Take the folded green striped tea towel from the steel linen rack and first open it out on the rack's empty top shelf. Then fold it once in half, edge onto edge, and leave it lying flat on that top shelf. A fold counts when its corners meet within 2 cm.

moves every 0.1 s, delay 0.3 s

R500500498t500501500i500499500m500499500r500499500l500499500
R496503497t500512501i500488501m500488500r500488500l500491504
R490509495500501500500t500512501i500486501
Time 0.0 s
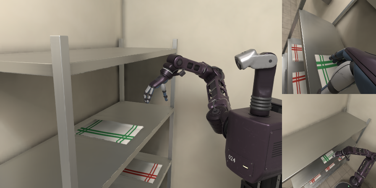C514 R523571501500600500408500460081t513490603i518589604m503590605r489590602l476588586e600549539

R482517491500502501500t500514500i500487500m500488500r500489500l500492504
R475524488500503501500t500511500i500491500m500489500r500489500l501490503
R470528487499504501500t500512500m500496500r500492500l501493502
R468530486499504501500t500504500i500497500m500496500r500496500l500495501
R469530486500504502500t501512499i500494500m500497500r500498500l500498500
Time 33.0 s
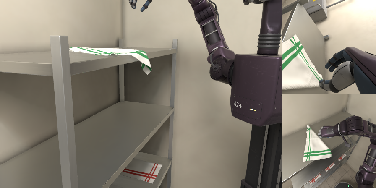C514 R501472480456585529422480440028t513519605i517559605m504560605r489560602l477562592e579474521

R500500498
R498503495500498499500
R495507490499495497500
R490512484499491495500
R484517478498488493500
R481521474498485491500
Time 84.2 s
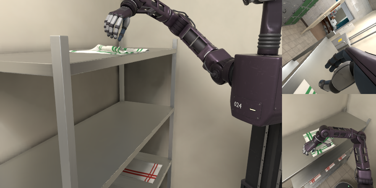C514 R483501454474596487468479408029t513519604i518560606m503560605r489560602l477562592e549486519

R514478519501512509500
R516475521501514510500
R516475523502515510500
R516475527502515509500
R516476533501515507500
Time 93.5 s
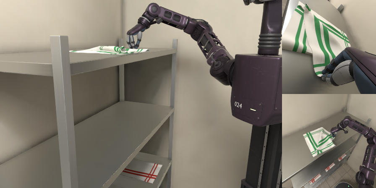C514 R496513522496600503413498451000t512532605i518541605m503540606r489539602l476540592e578493537

hold
hold
R497496494501500501500
R493490491503501502500
R492485488503502503500t502511496
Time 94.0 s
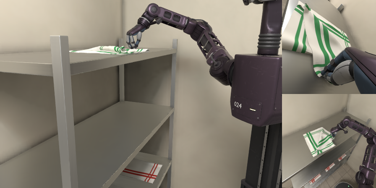C514 R496513522496600503413498450000t512538603i520538604m503537605r489539602l476540592e578493537

R492483486503502504500
R493484487503502504500
R494487490503501503500
R496493494i497493497
Rt501499501i498502501m500504500r500503500l500504500
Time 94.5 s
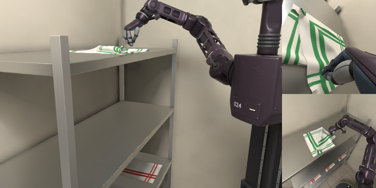C514 R492507518491599508412496453000t512539603i520538604m503537605r489539602l476540592e577489534

R500500499
Rt501498500
Rt501497500i499500500
Rt501499500i500499500
Rt501500500
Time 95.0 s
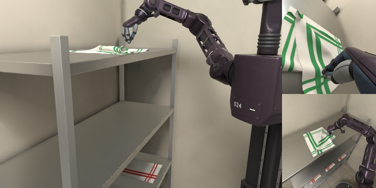C514 R490505516489599509412495453000t511538604i518542605m503540605r489541602l476543592e576486532

R503503502499500499500t501495500i501503500m499506501r500505501l500504500
R506506507498499498500t500485502i501512502m499513502r500514501l499509501
R507507509497499497500t500478501i501518501m498519501r500517501l500516500
R507508509497499496500t500482501i500515500m501513500r501511499l501516500
R507508508497499497500i499510499m501511500r500509499l501511499
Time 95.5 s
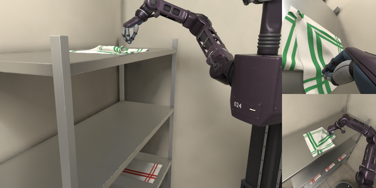C514 R491506517490599508412495453000t512536603i519544606m503544605r489545602l476546592e576487533

R506507507497499497500i499505499
R504504504m500503500r500504500
Rt501500500i499500499m501500499
Rt501501500
hold
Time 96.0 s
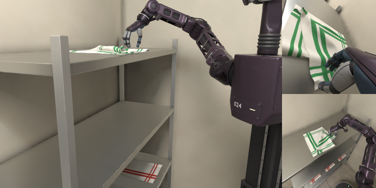C514 R495510522496600502413497451035t512515604i519563606m503563606r489562602l477564592e577492536

hold
R500501498e500498499
R500503499
R500503498
R499503498
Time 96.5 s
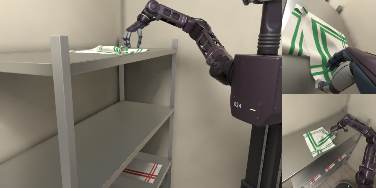C514 R495510522496600502413498451034t513516604i518562605m504562605r490563602l477564592e577492536

R499504498
R499504498
R500504499
R501504499
R501505498
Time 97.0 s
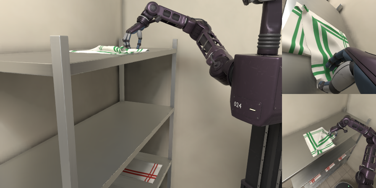C514 R495512522496600502413498451034t513516604i518562605m504562605r490563602l477564592e577492537

R500505498
R500499499
R499499499
hold
hold
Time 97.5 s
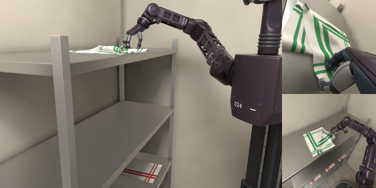C514 R495513522496600503413498451033t511517604i518562605m504562605r490563602l477564592e578493537

hold
hold
R500501498
R499503498
hold
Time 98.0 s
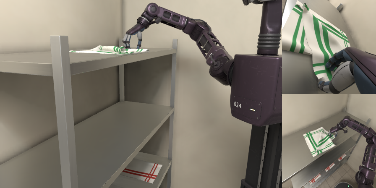C514 R495513522496600502413498451033t513516604i518562605m504562605r490563602l477564592e578493537

hold
Rt501504500i500496500m500496500r500495500l500495500
hold
Ri500496500m500496500r500495500l500495500
Rt500504500i500496500m500496500r500496500l500495500
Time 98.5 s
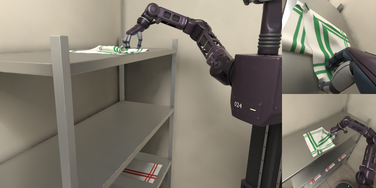C514 R495513522496600503413498451033t512516604i518562605m504562605r490563602l477564592e578493537

Ri500496500m500496500r500496500l500495500
Rt500503500i500496500m500496500r500496500l500495500
Rt501504500i500496500m500496500r500496500l501495500
Ri500496500m500496500r500496500l501495500
Rt501504500i500496500m500496500r500495500l500495500
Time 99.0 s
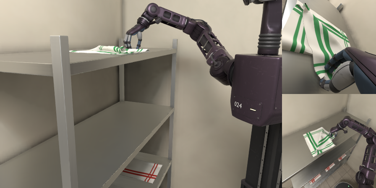C514 R495513522496600503413498451022t512521604i518555605m504555605r490555602l476555592e578493537

Rt500504500i500495500m500495500r500495500l500495500
Rt500504500i500495500m500495500r500495500l500495500
Rt500504500i500495500m500495500r500495500l500495500
Rt501504500i500495500m500495500r500495500l500495500
Rt501504500i500495500m500495500r500495500l500495500
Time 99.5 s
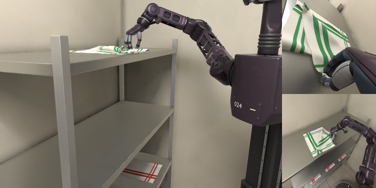C514 R495513522496600503413498451010t512526604i518549605m504549605r490548602l477547592e578493537

Rt500504500i500494499m500495500r500495500
Rt500504500i500494498m500495500r500496500
Rt500505500
Rt500503500i500497499m500498499
Rt501507498i499495498m500498498
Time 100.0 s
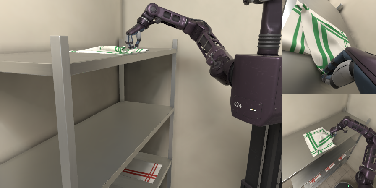C514 R495513522496600502413497451000t512530604i518543606m504541606r489540602l476540592e578493537

Rt502513495i499492497m500495497
Rt502517494i498490496m500494497
hold
Rt502516494
Ri500489496
hold
Rt503516494
Rt503517494m501494497
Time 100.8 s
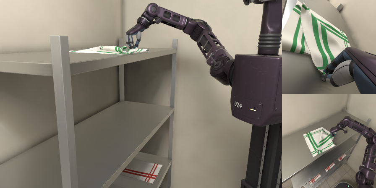C514 R495513522496600503413497451000t511532605i517543606m503540606r489539602l477540592e578493537

hold
R497497495501500501500
R493490490502501502500i497490496
R489481485504502504500
R485474480505503505500
R482471478505503506500
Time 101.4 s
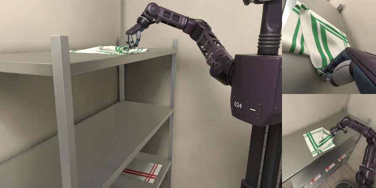C514 R494512521495600503413497451000t512532605i520541605m502540606r489539602l477540592e577493537

R480472479504504506500
R478474480504504507500e487479478
R476475481503504507500e485482478
R474476481501504506500e479490482
R472480482499505506500t502516494
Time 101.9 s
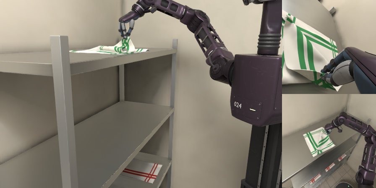C514 R485498512486598512410493457000t512533605i521540605m502540606r489539602l477540592e572483528

R470484482497505506500e474497483
R469486482496505505500e472500483
R467492484495505504500e470504484
R466500485493505503500e469508486
R465508487492505502500e470510486
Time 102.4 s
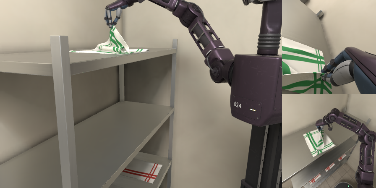C514 R469487503478597513408483465000t512533604i521540605m502540606r489539602l477540592e561476517

R465513488491505502500e472511485
R468518490492504501500
R472522491493504500500
R478521493494504500500
R483517495496503500500
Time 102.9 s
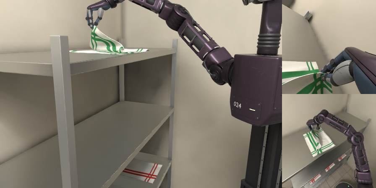C514 R450490496475597502406476476000t512533604i521540605m502540606r489539602l477540592e545480508

R491509497497502500500
R498503498
hold
hold
hold
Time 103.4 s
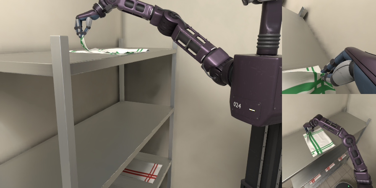C514 R440499493476597495404476483000t512533604i521540605m502540606r489539602l477540592e535485503

hold
R503499500
hold
hold
hold
hold
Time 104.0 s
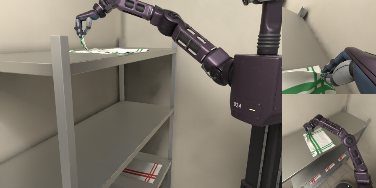C514 R441499493476597495404476483000t512533604i521540605m502540606r489539602l477540592e536485503

R496506497
R491512496499501499500
R487516496498501498500
R487517496498501498500
R489517496498501498500
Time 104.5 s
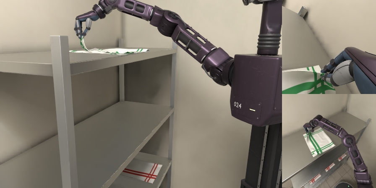C514 R440501493476597495404476483000t512533604i521540605m502540606r489539602l477540592e535486503

R492515497499500498500
R497509498
hold
hold
hold
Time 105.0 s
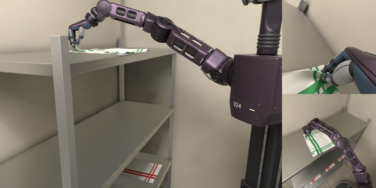C514 R433509492481598492403480485000t512533604i521540605m502540606r489539602l477540592e527492498

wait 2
Rt502513495i496494497m502496498r500502500l500502500
Rt501502498i497502500m501505500r499510501l498507501
Rt501490500i498516501m500515500r499518501l499521501
Rt502486500i500519501m500518500r500518501l500517500
Rt502486501i499518500m500515500r501510499l501512499
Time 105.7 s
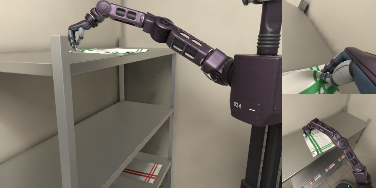C514 R433510492480598492403479485000t512533604i520540605m502540606r489539602l477540592e527493497

Rt500493500i499509499r501506499l501506499
Rl501504499
hold
Rr500501500
hold
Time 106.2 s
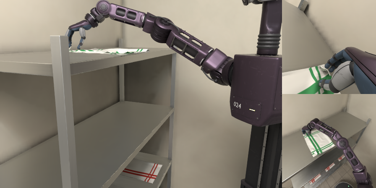C514 R433510492480598492403479485029t513518605i518560606m503560606r490559602l476561592e527493497

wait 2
R497499497500501507500
R493499495499501514500
R492500495499501516500
R491500495499501516500
R490500494499500514500
R488501494500500512500
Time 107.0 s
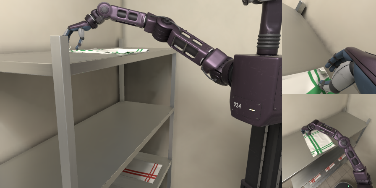C514 R430510491471595492406470486030t512518604i517561605m503561606r490561602l477563591e530491501

R487501495500501509500
R487499496500501507500
R490495497500500505500
R494490498500500503500
R498486498
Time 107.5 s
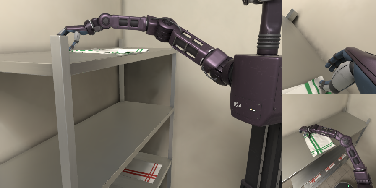C514 R423510489449586492415449488030t512518604i517561605m503561606r490561602l477563591e531492504

R500486498
R501491498
R502497499
hold
hold
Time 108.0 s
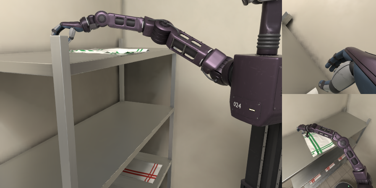C514 R419505488445583492417445488030t512518604i517561605m503561606r490561602l477563591e527494500

hold
R509493499501500499500
R518486498503500498500
R529479499505501497500
R537474500506501496500
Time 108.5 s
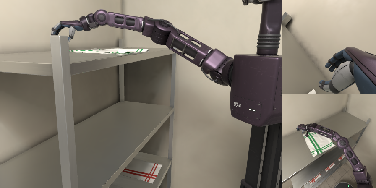C514 R419504488445583492417445488030t512518604i517561605m503561606r490561602l477563591e527495500

R543473501507499495500
R546476503508496496500
R547481506509494497500
R548484508509492498500
R549485509509491499500
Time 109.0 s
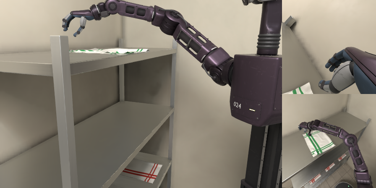C514 R434494489450587500414451483030t512518604i517561605m503561606r490561602l477563591e539483505

R549485509509491499500
R549485508509491498500
R549486507509490498500
R548486507509490498500
R548486507510491498500e527506516
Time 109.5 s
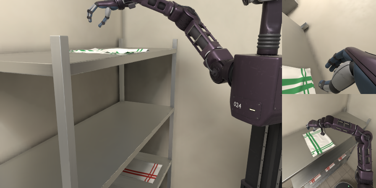C514 R459485494451587507417457464030t512518604i517561605m503561606r490561602l477563591e558480520

R548486508510491498500e526505513
R548486507509490498500e523507511
R547486507509490498500e521507509
R543487506508492499500e524501504
R533489504507494499500e521498501
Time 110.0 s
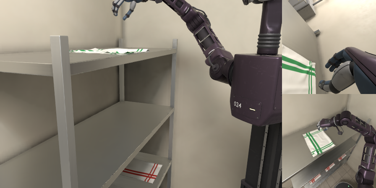C514 R485477499451586514424466444030t512518604i517561605m503561606r490561602l477563591e573484530

R522493502505495499500e515497499
R511496500
hold
hold
hold
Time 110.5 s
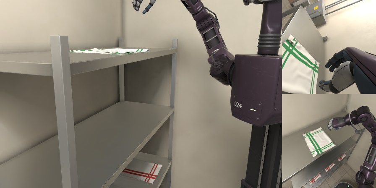C514 R505472503450584519432475431030t512518604i517561605m503561606r490561602l477563591e584485532

hold
hold
R500500497
R499500497
R498500497
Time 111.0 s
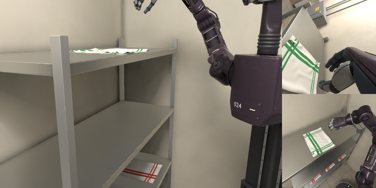C514 R505471503450585518433475430030t512518604i517561605m503561606r490561602l477563591e585484532

hold
hold
hold
R496506492499497500500
R490512485497493499500
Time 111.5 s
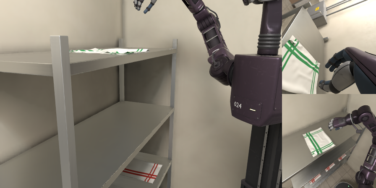C514 R505471503450585518433475430030t512518604i517561605m503561606r490561602l477563591e585484532

R483519478496490499500
R479524473495487499500
R478527470494486499500
R478527470493485500500
R478527470493485500500
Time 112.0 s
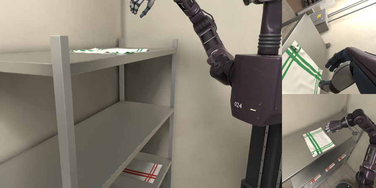C514 R500477496449586509441473424030t512518604i517561605m503561606r490561602l477563591e581487533

R478527469493486500500
R478527469493486500500
R479528470493485499500
R484531473494486498500
R490534477494487498500
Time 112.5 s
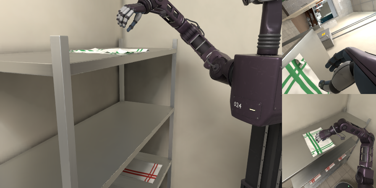C514 R488492480451586485462464415030t512518604i517561605m503561606r490561602l477563591e566496536

R496529483495489498500
R499521489496493498500
R501511493498496499500
hold
hold
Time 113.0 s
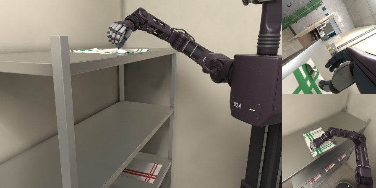C514 R482508468460585466481456412030t512518604i517561605m503561606r490561602l477563591e554505535

hold
hold
hold
R501500500
hold
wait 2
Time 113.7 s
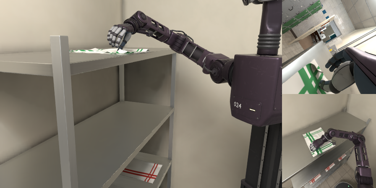C514 R482510467461585464482455413030t512518604i517561605m503561606r490561602l477563591e553507535

R502500493
R504500487
R506501484e502492498
R506500484
R506500485
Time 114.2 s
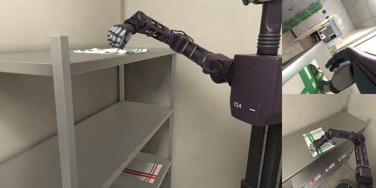C514 R482510465461585464482455413030t512518604i517561605m503561606r490561602l477563591e553507535

R506501485
R506501485
R506500485
R506497486
R506494488
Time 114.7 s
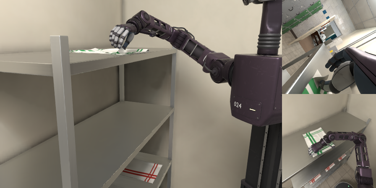C514 R485511458461585464482455413030t512518604i517561605m503561606r490561602l477563591e553503534

R504490491
R503487494
R502485495
R502487495
R501492496
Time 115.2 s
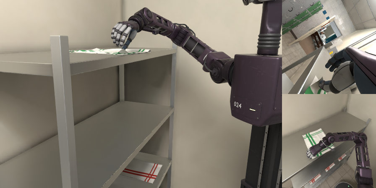C514 R488507452461585464482455412030t512518604i517561605m503561606r490561602l477563591e554498532

hold
hold
hold
R499500504
R498501508500501500500
R497501510
